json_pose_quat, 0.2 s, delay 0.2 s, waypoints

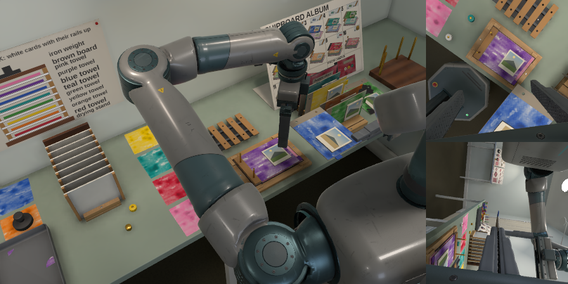R 389 -176 176, -19 98 0, 0 0 100, 1. L 477 -7 214, 0 0 -100, 83 -56 0, 128. Camera -183 380 966, 66 -18 -73, -33 -94 -7
{"right": {"position": [0.389, -0.176, 0.176], "rotation": [0.068, 0.066, -0.703, -0.705], "gripper": 0.001}, "left": {"position": [0.477, -0.007, 0.214], "rotation": [0.001, -0.882, -0.471, -0.001], "gripper": 0.128}}

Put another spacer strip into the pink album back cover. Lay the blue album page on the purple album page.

{"right": {"position": [0.388, -0.175, 0.176], "rotation": [0.068, 0.067, -0.703, -0.704], "gripper": 0.000}, "left": {"position": [0.437, -0.107, 0.208], "rotation": [-0.002, -0.995, -0.099, 0.000]}}
